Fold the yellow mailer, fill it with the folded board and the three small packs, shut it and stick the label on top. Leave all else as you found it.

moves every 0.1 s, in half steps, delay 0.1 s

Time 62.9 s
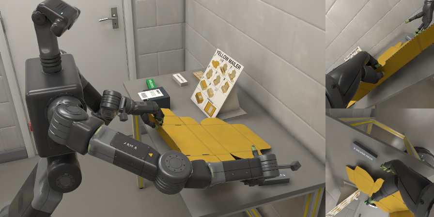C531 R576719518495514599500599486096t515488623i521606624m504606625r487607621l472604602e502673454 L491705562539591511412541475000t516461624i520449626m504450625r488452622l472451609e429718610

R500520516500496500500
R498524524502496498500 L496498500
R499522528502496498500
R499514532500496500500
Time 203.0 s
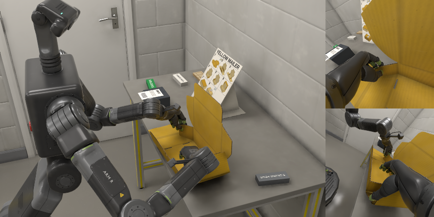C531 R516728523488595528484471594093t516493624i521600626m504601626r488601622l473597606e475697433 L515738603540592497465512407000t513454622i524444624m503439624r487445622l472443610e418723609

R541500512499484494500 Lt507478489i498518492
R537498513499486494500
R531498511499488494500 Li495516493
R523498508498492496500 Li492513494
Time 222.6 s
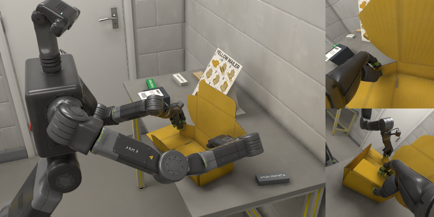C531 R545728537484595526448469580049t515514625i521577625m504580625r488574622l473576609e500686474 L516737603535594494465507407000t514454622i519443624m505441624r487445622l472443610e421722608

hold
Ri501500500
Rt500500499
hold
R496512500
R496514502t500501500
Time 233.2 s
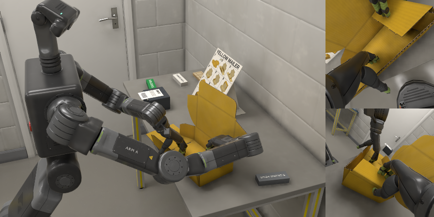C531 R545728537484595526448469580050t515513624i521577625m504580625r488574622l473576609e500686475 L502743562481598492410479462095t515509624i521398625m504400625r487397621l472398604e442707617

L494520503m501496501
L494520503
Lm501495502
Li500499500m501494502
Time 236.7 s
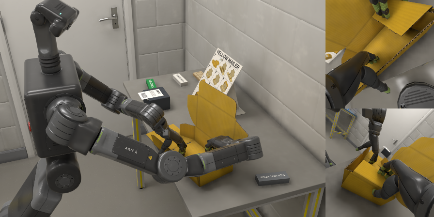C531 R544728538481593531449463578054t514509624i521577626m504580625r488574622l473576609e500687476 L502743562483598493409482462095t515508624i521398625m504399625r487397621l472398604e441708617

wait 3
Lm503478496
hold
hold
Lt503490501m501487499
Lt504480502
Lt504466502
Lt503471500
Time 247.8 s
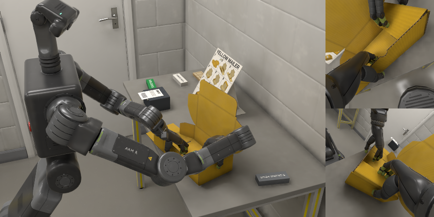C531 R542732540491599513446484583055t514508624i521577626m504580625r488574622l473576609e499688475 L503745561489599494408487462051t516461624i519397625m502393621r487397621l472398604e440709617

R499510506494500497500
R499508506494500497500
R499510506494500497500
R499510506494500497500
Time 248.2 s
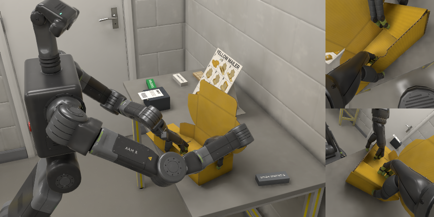C531 R542733540494599509446489583055t514508624i521577626m504580625r488574622l473576609e499688475 L503745561489599494408487462051t516461624i519397625m502393621r487397621l472398604e440709617

R499510506494500497500
hold
R499506506498500498500
hold
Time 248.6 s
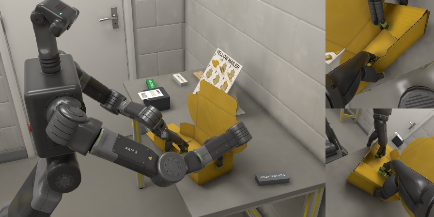C531 R542734540496600506446493584055t514508624i521577626m504580625r488574622l473576609e499688475 L503745561489599494408487462051t516461624i519397625m502393621r487397621l472398604e440709617

R501504506498500500500
R500504504
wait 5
Rt500509501
hold
hold
hold
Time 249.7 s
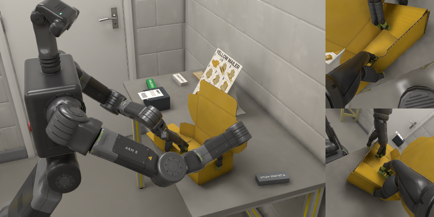C531 R542734540497600505446494584055t514508625i521577626m504580625r488574622l473576609e499688475 L503745561489599494408487462051t516461624i519397625m502392621r487397621l472398604e440709617

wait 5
R500506504
hold
R500506504
R502506502
R502508502
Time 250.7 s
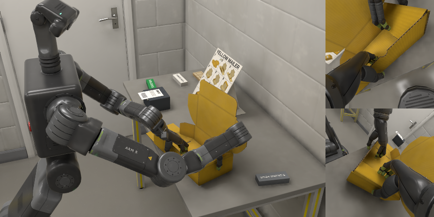C531 R542734540497600505446494584055t514509625i521577626m504580625r488574622l473576609e499688475 L503745561489599494408487462051t516461624i519397625m502392621r487397621l472398604e440709617

hold
R500506502
R502506500
R502506500
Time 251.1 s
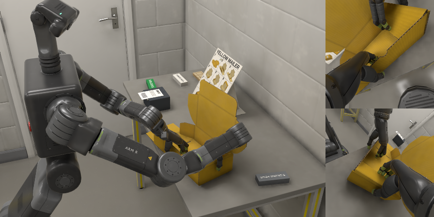C531 R542735539497600505446494584053t514510625i521578626m504580625r488574622l473576609e499688475 L503745561489599494408487462051t516461624i519397625m502392621r487397621l472398604e440709617

R502506500
R502506500t500507500
R502508500
R502508500t500507500
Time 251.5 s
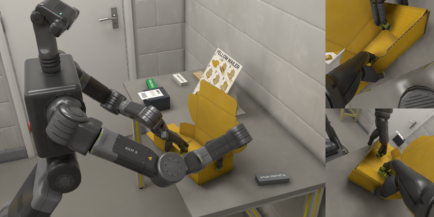C531 R543736539497600505446494584051t514512625i521578626m504580625r488574622l473576609e499689475 L503745561489599494408487462051t516461624i519397625m502392621r487397621l472398604e440709617

R502506500
R502506500t501507500i500499500
R504506498
R504506498
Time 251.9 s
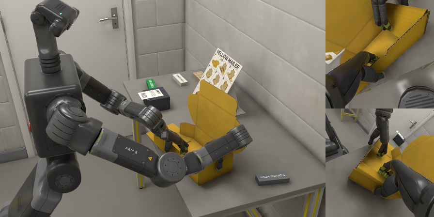C531 R543736539497600505446494584049t514514625i521578626m504580625r488574622l473576609e499689475 L503745561489599494408487462051t516461624i519397625m502393621r487397621l472398604e440709617

hold
R504504500
R504504498
R504504498
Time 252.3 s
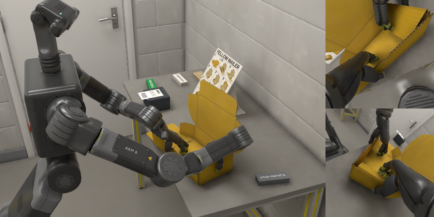C531 R543737538497600505446494584047t514516625i521578626m504580625r488574622l473576609e499689475 L503745561489599494408487462051t516461624i520397625m502392621r487397621l472398604e440709617

R504506500t501504500
R504506500t501505500
R504504500t500505500
Rt500506500
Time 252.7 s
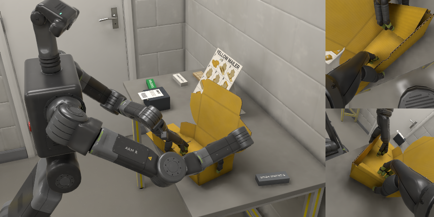C531 R544738537497600505446494584045t515519625i521577626m504580625r488574622l473576609e499689475 L503745561489599494408487462051t516461624i520397625m502392621r487397621l472398604e440709617

Rr500499500
Rt500506500
R502502502
hold
R502502502
R504502500
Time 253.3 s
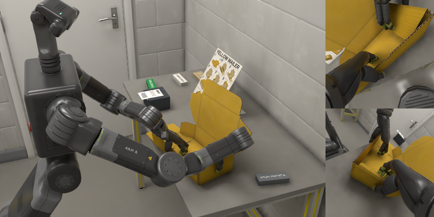C531 R544738537497600505446494584043t515521626i521578626m504580625r488574622l473576609e499689475 L503745561489599494408487462051t516461624i520397625m502392621r487397621l472398604e440709617

R504504498
R504504498
R506504497
R506504497
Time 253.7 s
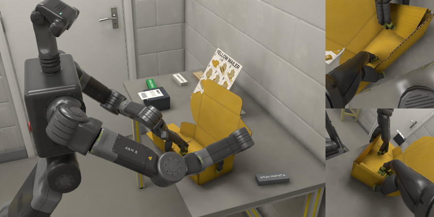C531 R544738537497600505446494584041t515522626i521578626m504580625r488575622l473576609e499689475 L503745561489599494408487462051t516461624i520397625m502392621r487397621l472398604e440709617

R506502497t500503500
R506502495t500504500
R505504493t500505500
R507504493i500497500
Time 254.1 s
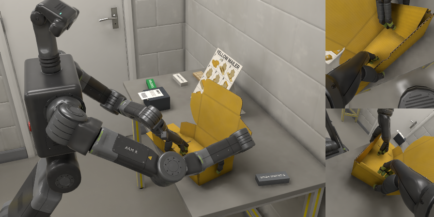C531 R545738536497600505446494584039t515525626i521579626m504580625r488576622l473576609e499688475 L503745561489599494408487462051t516461624i520397625m502392621r487397621l472398604e440709617

R507504493r500496499
R507502493t500503500
R507502493
R507502491
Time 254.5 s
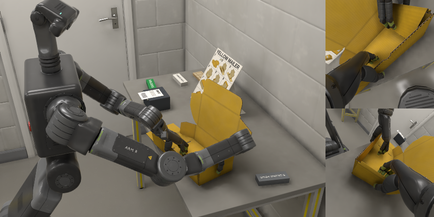C531 R545738535497600505445494584038t515528626i521580626m504581626r488577622l473576609e499688475 L503745562489599494408487462051t516461624i520397625m502392621r487397621l472398604e440709617

R507502491 L496522504
hold
L496524504
hold
hold
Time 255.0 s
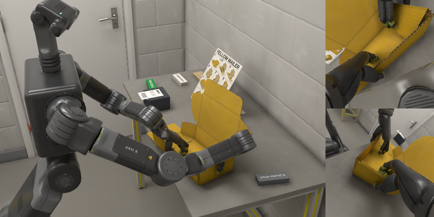C531 R545738535497600505445494584037t515529626i521581626m504581626r487577622l473576609e499688475 L503745561489599494408487462051t516461624i520396625m502392621r487397621l472398604e440709617

Rt500502500i500494500m500495500l499495500
Rt500504500i501495500m500497501r499497501
Rt500505499l500496500
Rt500506499r499496500
hold
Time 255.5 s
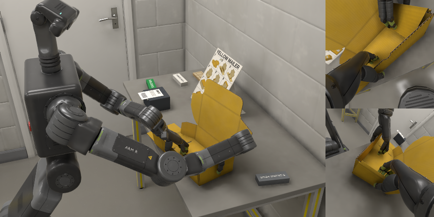C531 R545738535497600505446494584036t515530626i522581626m504581627r487578623l472571609e499688475 L503745561489599494408487462052t516461624i520396625m502392621r487397621l472398604e440709617

Rt501506499
Lm500501500
R504504496 Lm500501500
Lm500500501
Lm500499500
Lm500499500
Lm499500500
Lm500500501
Rt501511498i498502499m500502499r502503499l500505500 Lm500500501
Rt500511498i498503499m500503499 Lm501500500
Rt499511498i498502499r502503499l500504500 Lm500500499
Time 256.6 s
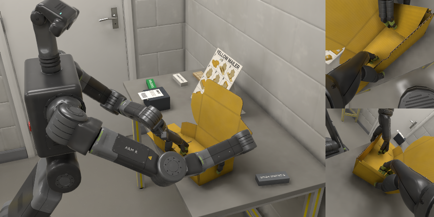C531 R546738534497600505446494584035t515533626i521583626m504583626r487581623l472573609e499688474 L503745561489599494408487462051t516461624i520396625m502392621r487397621l472398604e440709617

Rt500511497i499498499m501498499l500502500 Lm500499500
Rt499510498i500494500m501494499r501497499 Li501500500m500500501
Rt499508498r500495499 Li501500500
Lm500501500
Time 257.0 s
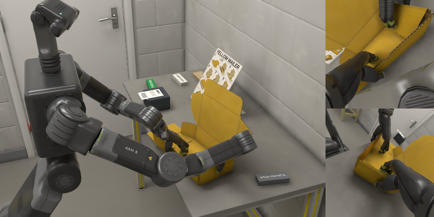C531 R546738534497600505446494584034t514535626i520585625m504585625r488582622l473576609e499688474 L503745561489599494408487462052t516461624i520396625m503391621r487397621l472398604e440709617

hold
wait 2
L495518507t499532500i501522499m501520504r500517500l500514506
L497510506t499537500i501519499m502516504r500510500l500508504
R502502502 L494498503t499535499i500514500m501509504r500501500l500501500
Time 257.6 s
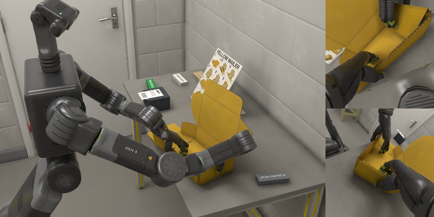C531 R546738534497600505446494584034t514534626i520584625m504584625r488581621l473576609e499688474 L503745562489599494409487462056t516468625i521397624m503396622r487402622l472402605e440709617

L492480497t500524499i500497503m501497503r500490500l500491496
L493464495i500487502m500496503r500491500
L499450494498500502500i500490500m500495501r500494500
L499446494502500498500i499495499m500498499
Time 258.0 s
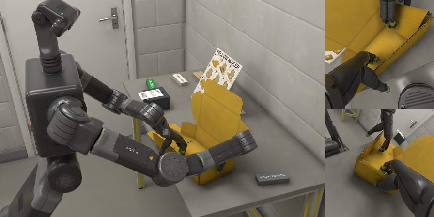C531 R546738534496600505446494584034t514535626i520584625m505584625r488581621l473576609e499688474 L503741562484599493409483462091t515508624i522403627m504400626r487400622l472400605e442708616

L497444492504500496500e526480496
L497448490505500493500e530472501
L497454490505502493500i500499500e531466507
L497466494e525468510
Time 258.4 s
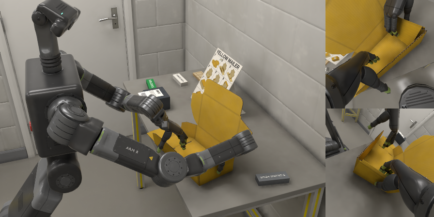C531 R546738534496600505446494584034t514535626i520584625m505584625r488581621l473576609e499688474 L503731560487599495409486461096t515509624i521398626m504398625r487397622l472398604e447704616

L498478496502500498500
Le511488505
hold
hold
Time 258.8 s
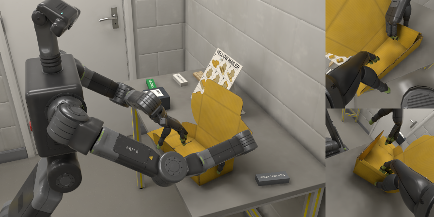C531 R546738534496600505446494584034t514535626i520584625m505584625r488581621l473576609e499688474 L503726559490599497408489461096t515509624i521399626m504398625r487397622l472398604e450699617

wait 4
L496498500
hold
L498498500
hold
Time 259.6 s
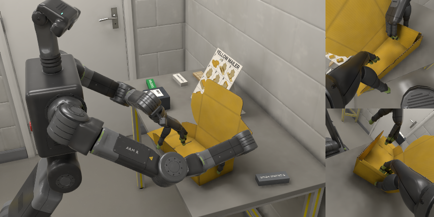C531 R546738534496600505446494584034t514535626i520584625m505584625r488581621l473576609e499688474 L503726559489599497408489461096t515509624i521399626m504398625r487397622l472398604e451699617

hold
L500496496500500496500t500494501i500502500m500505500r500505500l500504502
L501494492501500492500t500488501i500508500m500511500r500511500l500509504e510486503
L506488481505502485500t500488500i500507499m500512500r500512500l500509504e520476500
L514482475508502479500t500491499i500505498m500512500r500511500l500507503
L518482462509502473500t500492499i500507499m500512500r500512500l500509502
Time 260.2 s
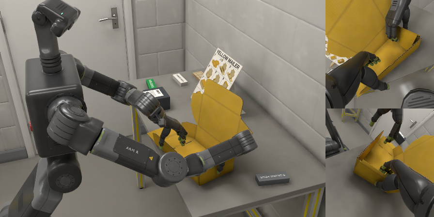C531 R546738534496600505446494584034t514535626i520584625m505584625r488581621l473576609e499688474 L504725557495600499408495462075t515498625i521407626m504408625r487407622l472406608e453697617

L522486454509500469500t500491500i500512500m500505500r500506500
L527492445507500471500t500495500i500506500m500505500r500505500e526492453
L535496440508500477500t500496500i500505500r500503500l500503500
L540498438508500479500t500497500m500502500
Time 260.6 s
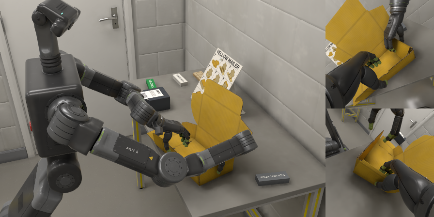C531 R546738534496600505446494584034t514535626i520584625m505584625r488581621l473576609e499688474 L509722548514599505409515462055t515488624i521417625m504418625r487417622l472415610e457695610

L542502436508500481500t500486498i500508499m500504499e528482435
L542502436506500481500t500498500i500502500m500501500
L542502438506500481500t500503500
L535508446504500484500e511490443
